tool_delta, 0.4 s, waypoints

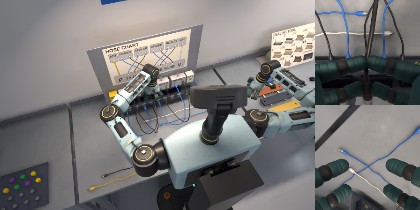R 504 893 737, -14 99 5, -36 0 -93, 40, tips 19 -28 112, 19 28 113, -19 28 112, -19 -28 113. L -58 914 729, 1 100 -4, -95 -1 -31, 0, tips 19 6 108, 19 -8 108, -19 -12 108, -19 12 107. Base. Camera 1115, -3 80 60, 100 4 0

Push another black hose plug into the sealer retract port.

R500500500500500500501t500500500i500500500m500500500r500500499 L497501502501498500500t500493495i500511491m500511492r500489492 B500500500
